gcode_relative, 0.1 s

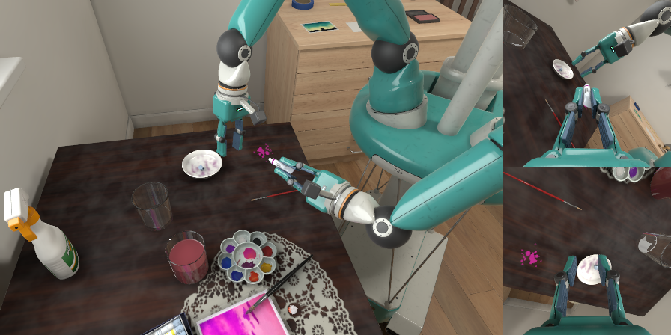R 459 -427 122, 18 4 -98, 95 -25 17, 36. L 478 -263 158, -21 -97 -14, -71 5 70, 12. Camera 906 -63 640, -58 -39 -72, -57 82 1

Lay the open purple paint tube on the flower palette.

T1 G91 G1 X0.4 Y23.7 Z8.9 A0.5 B-1.9 C0.2 S36.3
T2 G91 G1 X0.0 Y0.0 Z0.0 A0.0 B0.0 C0.0 S11.5
